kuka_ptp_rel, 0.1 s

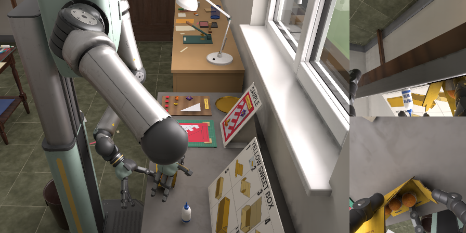R joints 61 48 -124 116 -22 -35 -101, 307 -142 85, 13 28 -95, -56 -77 -31, 64, tips 0 -41 138, 23 99 133, 0 41 142, -23 103 129. L joints 17 -3 -144 63 67 -52 -53, 190 -123 -7, 66 -42 -62, 68 68 26, 126, tips 0 77 145, 23 -103 129, 0 -74 147, -23 -103 129. Torso joints 880. Base. Camera 294 -985 963, 2 81 -58, 100 -3 -1

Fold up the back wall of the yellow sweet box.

R: PTP_REL {A1 -2.49, A2 2.28, A3 0.42, A4 -1.32, A5 5.05, A6 4.86, A7 -6.82}
R: GRIP(60.9)
R: SET_thumb({thumb_x 0.0, thumb_y 0.6, thumb_z -1.0})
R: SET_middle({middle_x 0.0, middle_y -2.5, middle_z -2.6})
L: PTP_REL {A1 -0.01, A2 0.01, A3 0.03, A4 -0.06, A5 -0.08, A6 0.05, A7 0.08}
L: GRIP(117.8)
